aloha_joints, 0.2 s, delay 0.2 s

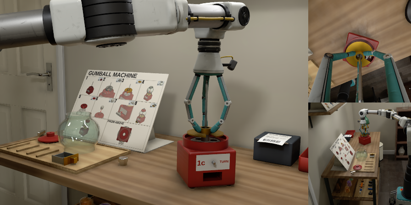R joints 110 56 -104 52 -83 94 -43, 638 -502 146, -2 0 -100, -78 -63 1, 28, tips 0 -21 199, 17 10 199, -19 10 199. Torso joints 279. Base. Camera -155 -1017 359, 74 65 -15, 66 -75 0
[1.913, 0.979, -1.809, 0.916, -1.446, 1.646, -0.751, 0.16, 0.000, -0.021, 0.199, 0.017, 0.010, 0.199, -0.019, 0.010, 0.199, 0.279, 0.000, 0.000, 0.000]

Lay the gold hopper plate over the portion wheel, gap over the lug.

[1.904, 0.978, -1.808, 0.912, -1.445, 1.638, -0.755, 0.08, 0.000, 0.002, 0.192, -0.012, -0.009, 0.185, 0.012, -0.008, 0.185, 0.279, 0.000, 0.000, 0.000]
